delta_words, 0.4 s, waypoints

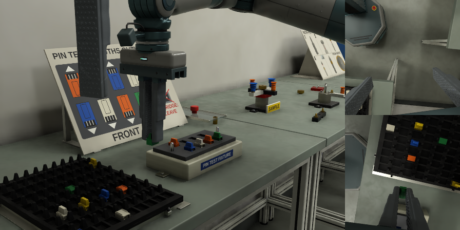R -40 233 769, -1 100 0, -80 -1 60, 14. L -101 59 285, 0 100 0, -46 0 -89, 128. Base. Camera 344, 0 24 97, 100 0 0

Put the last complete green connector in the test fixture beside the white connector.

R right 35 down 1 away 86 tipaway 1 ccw 50 close 6 B500500500
